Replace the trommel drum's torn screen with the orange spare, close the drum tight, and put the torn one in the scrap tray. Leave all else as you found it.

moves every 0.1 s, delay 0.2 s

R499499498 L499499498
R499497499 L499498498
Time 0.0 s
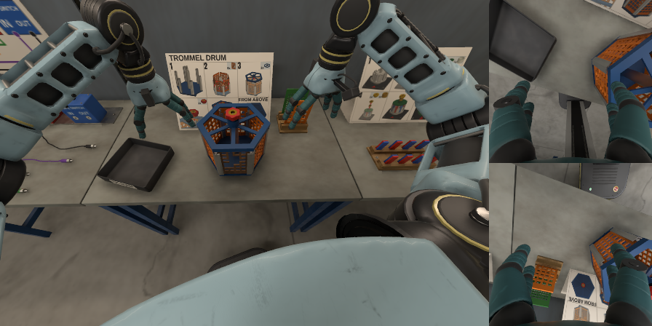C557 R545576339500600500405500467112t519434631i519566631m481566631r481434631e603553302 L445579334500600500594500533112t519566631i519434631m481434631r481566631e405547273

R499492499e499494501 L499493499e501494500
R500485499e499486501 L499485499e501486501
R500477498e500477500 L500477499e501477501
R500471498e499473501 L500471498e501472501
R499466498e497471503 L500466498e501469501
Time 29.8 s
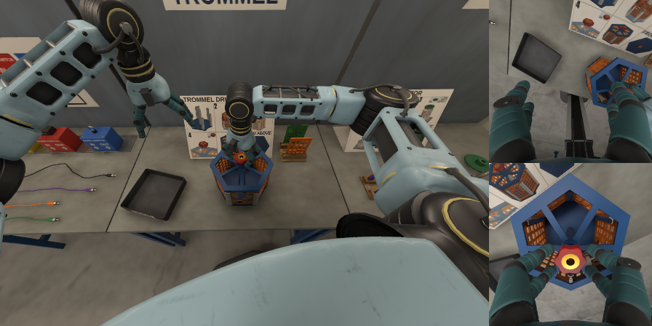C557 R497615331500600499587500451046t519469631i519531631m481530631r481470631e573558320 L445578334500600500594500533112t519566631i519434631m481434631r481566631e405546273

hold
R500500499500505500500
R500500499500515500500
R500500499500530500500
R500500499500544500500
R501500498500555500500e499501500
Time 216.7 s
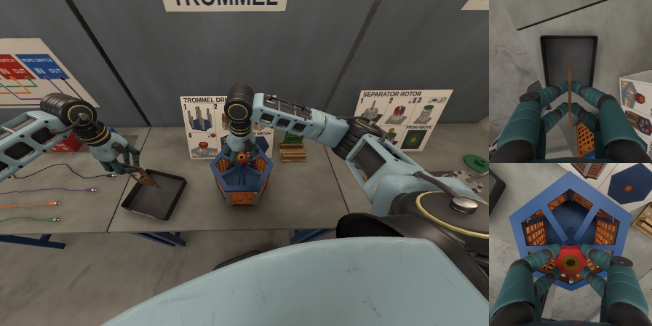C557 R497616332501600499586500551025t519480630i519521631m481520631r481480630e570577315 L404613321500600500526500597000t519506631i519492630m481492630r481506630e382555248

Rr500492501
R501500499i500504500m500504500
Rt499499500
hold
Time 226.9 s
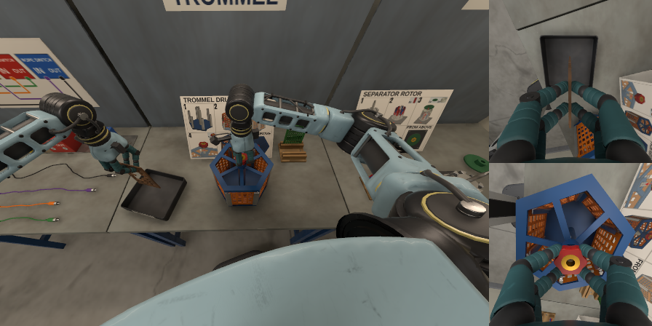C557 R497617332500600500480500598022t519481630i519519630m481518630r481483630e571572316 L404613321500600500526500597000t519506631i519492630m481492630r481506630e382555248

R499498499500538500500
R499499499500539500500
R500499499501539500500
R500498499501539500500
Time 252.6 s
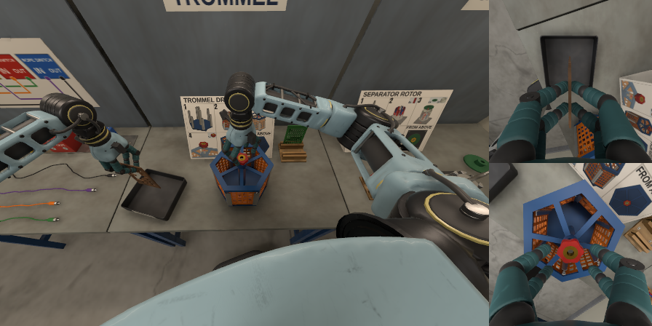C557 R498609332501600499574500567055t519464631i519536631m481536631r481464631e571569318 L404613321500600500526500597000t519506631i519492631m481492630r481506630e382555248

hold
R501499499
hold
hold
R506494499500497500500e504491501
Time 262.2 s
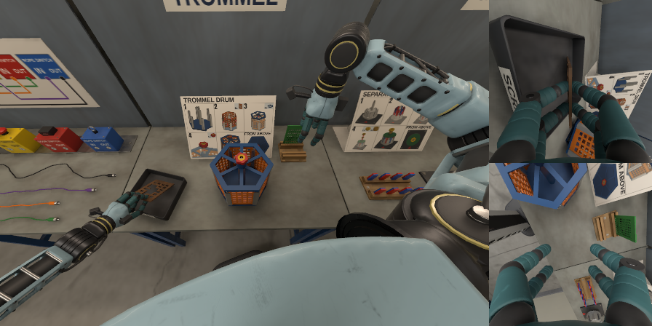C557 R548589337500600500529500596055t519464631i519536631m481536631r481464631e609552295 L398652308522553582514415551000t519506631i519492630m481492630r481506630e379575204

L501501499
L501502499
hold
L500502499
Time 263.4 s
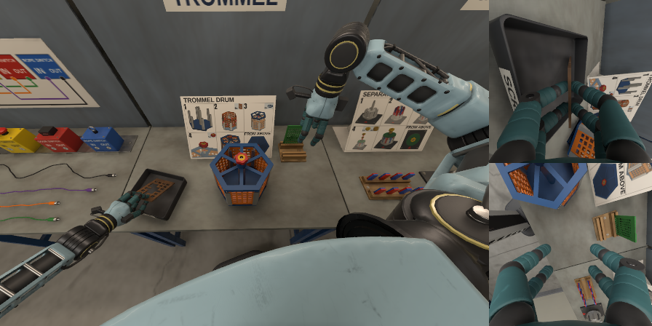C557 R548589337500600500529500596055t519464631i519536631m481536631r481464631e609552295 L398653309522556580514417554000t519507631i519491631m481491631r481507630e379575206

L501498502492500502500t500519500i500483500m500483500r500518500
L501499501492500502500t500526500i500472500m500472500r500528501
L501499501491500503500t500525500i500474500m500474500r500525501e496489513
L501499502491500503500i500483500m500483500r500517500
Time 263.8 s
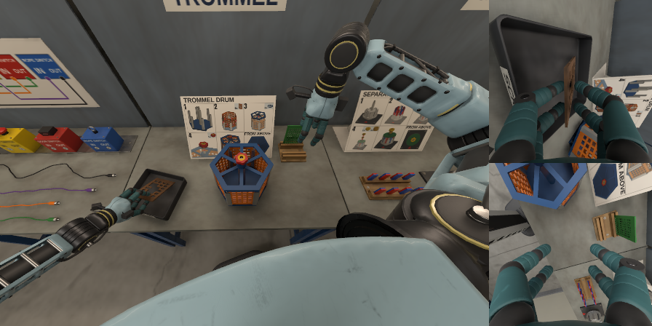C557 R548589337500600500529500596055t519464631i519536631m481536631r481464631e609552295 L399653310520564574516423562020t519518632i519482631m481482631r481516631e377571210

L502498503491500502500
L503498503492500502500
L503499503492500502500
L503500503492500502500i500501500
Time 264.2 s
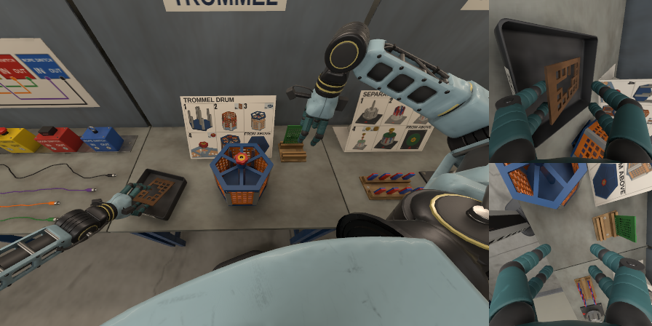C557 R548589337500600500529500596055t519464631i519536631m481536631r481464631e609552295 L399653311518572567518430569061t519538631i519461631m481461631r481537631e376567215

L502500503492500502500i500501500
L502500503492500502500
L502500503492501502500
L502501503492500502500m500501500
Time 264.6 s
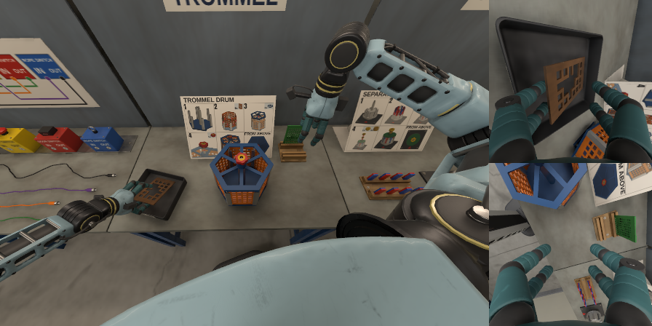C557 R548589337500600500529500596055t519464631i519536631m481536631r481464631e609552295 L399653312516578560520438576061t519538631i519461631m481460631r481538631e375566218

L502501503492500503500m500502500
L502501504492500503500
L501501504492500502500
L501501504492500502500
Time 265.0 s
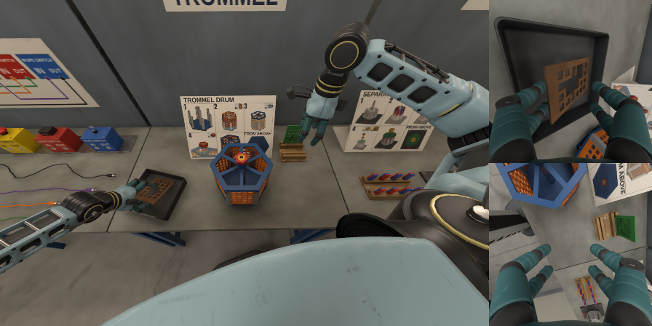C557 R548589337500600500529500596055t519464631i519536631m481536631r481464631e609552295 L400653313514584552521446581061t519538631i519461631m481461631r481538631e376566222

L501501504492500502500i500501500
L501500500494500502500
L499500495496500502500
L498499492497500501500
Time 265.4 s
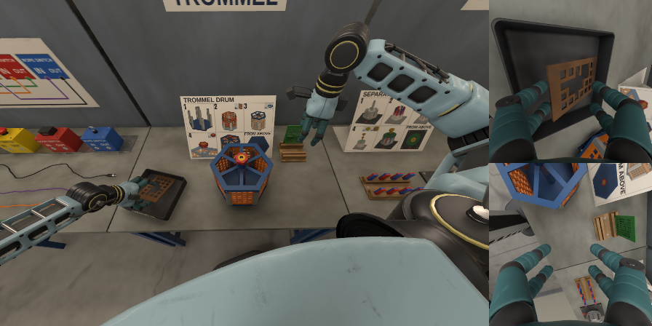C557 R548589337500600500529500596055t519464631i519536631m481536631r481464631e609552295 L400654315512589543523455586061t519538631i519461631m481461631r481538631e377567227

L498499490497500501500
L498499490497500501500
L497499489497500501500
L497499490
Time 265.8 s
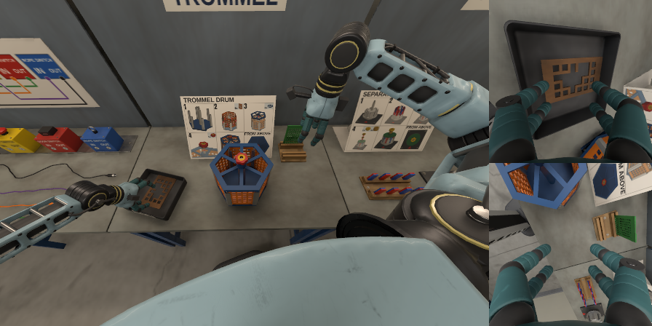C557 R548589337500600500529500596055t519464631i519536631m481536631r481464631e609552295 L400654312511591540523459588060t519538631i519461631m481462631r481538631e376567227

L498499491497500500500
L498499491497500501500
L498499490497500501500
L499500490497500501500
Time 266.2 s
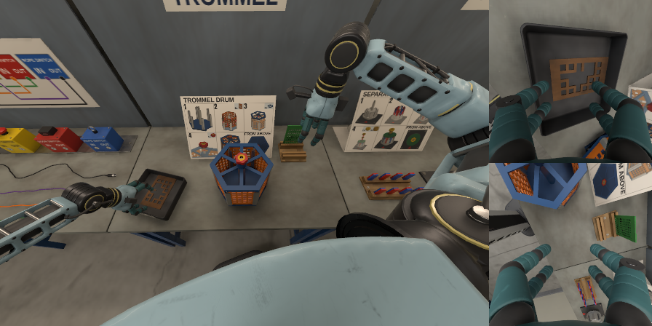C557 R548589337500600500529500596055t519464631i519536631m481536631r481464631e609552295 L399654309510592537524462589060t519538631i519461631m481462631r481538631e376566225

L499500490
L499500493498500500500
hold
hold
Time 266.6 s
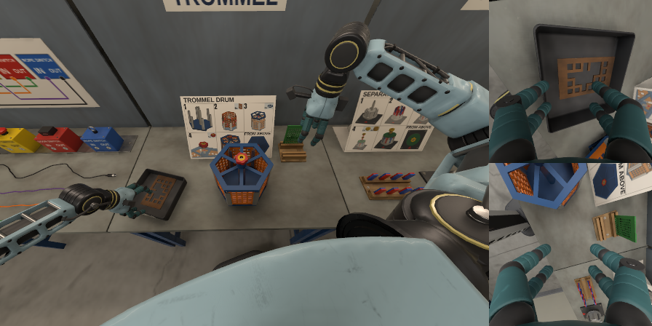C557 R548589337500600500529500596055t519464631i519536631m481536631r481464631e609552295 L398654306509594534524465591060t519538631i519461631m481462631r481538631e376565224

hold
L501493497499500501500t500506500i500494500m500494500r500506500
L501485495497500501500t500515500i500485500m500485500r500515500
L500476492494500502500
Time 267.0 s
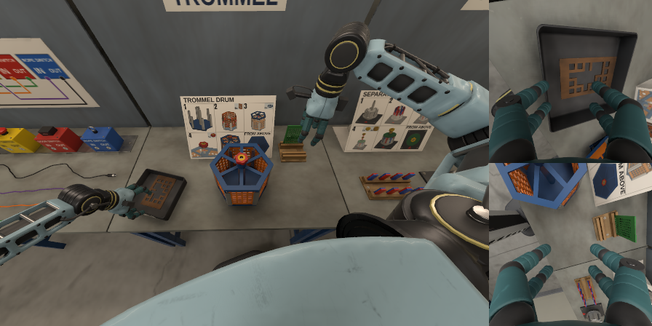C557 R548589337500600500529500596055t519464631i519536631m481536631r481464631e609552295 L398654306509594533524466591060t519538631i519461631m481462631r481538631e376565224

L500469490492500502500
L500464489491500502500
L499461489491500502500
L498460489490500502500
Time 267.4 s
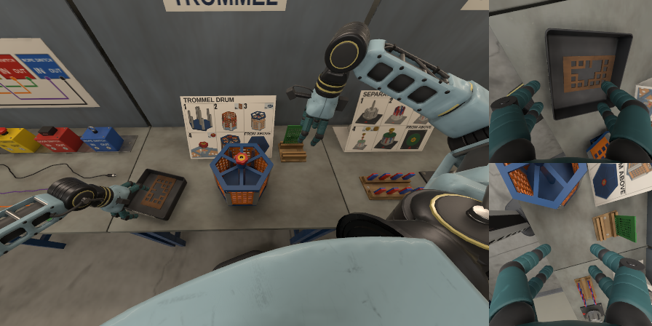C557 R548589337500600500529500596055t519464631i519536631m481536631r481464631e609552295 L398645303507596527525473593088t519552631i519448632m481448632r481552631e375562222

L497459490490500502500
L499460491490500502500
L501460491490501503500
L502460490490501503500e499487506
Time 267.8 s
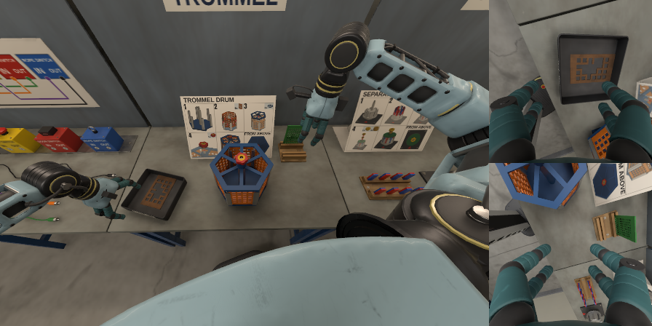C557 R548589337500600500529500596055t519464631i519536631m481536631r481464631e609552295 L397631299504599516525483595090t519553631i519447631m481447631r481553631e374558220

L502461489490500502500
L502467490492500502500
L502475492493500501500
L502485495
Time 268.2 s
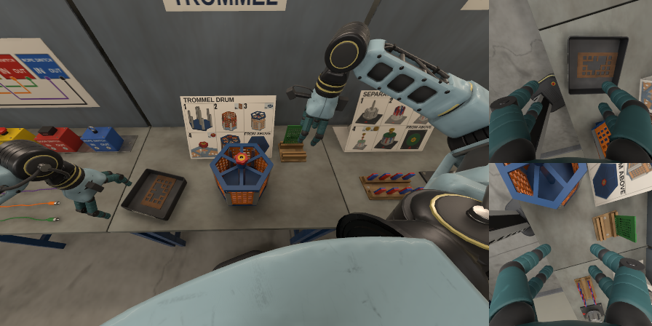C557 R548589337500600500529500596055t519464631i519536631m481536631r481464631e609552295 L397618296501600505525495597090t519553631i519447631m481447631r481553631e374554221

L501493497
hold
hold
hold
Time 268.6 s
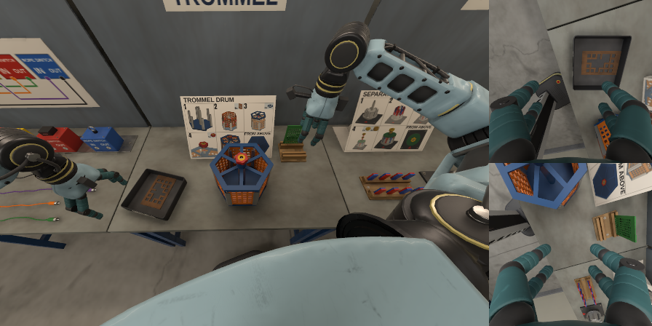C557 R548589337500600500529500596055t519464631i519536631m481536631r481464631e609552295 L397613294501600500526499597090t519553631i519447631m481447631r481553631e374552222

hold
hold
hold
hold
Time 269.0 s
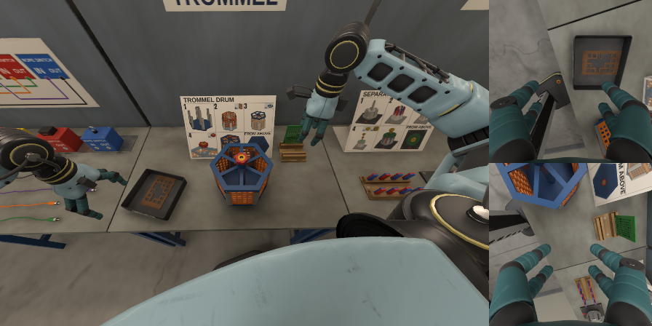C557 R548589337500600500529500596055t519464631i519536631m481536631r481464631e609552295 L397613294501600500526500597090t519553631i519447631m481447631r481553631e374552222

hold
hold
hold
hold
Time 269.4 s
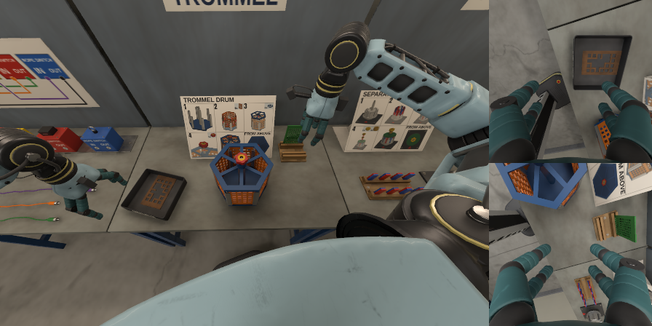C557 R548589337500600500529500596055t519464631i519536631m481536631r481464631e609552295 L397613294501600500526500597090t519553631i519447631m481447631r481553631e374552222

done
